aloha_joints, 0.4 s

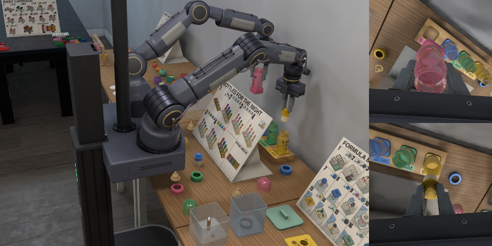R joints -11 63 7 49 -26 74 3, 637 -81 239, 0 0 -100, 35 -94 0, 20. L joints -12 56 -10 50 -12 77 38, 637 166 288, -1 0 -100, 49 -87 0, 48. Torso joints 594. Base. Camera -307 -1322 954, 33 82 -47, 93 -35 3
[-0.209, 0.978, -0.183, 0.868, -0.202, 1.348, 0.668, 0.44, -0.193, 1.107, 0.115, 0.860, -0.461, 1.297, 0.047, 0.18, 0.594, 0.000, 0.000, 0.000]

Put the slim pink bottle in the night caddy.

[-0.137, 1.081, -0.153, 0.933, -0.234, 1.166, 0.675, 0.36, -0.193, 1.107, 0.115, 0.860, -0.461, 1.298, 0.046, 0.12, 0.594, 0.000, 0.000, 0.000]
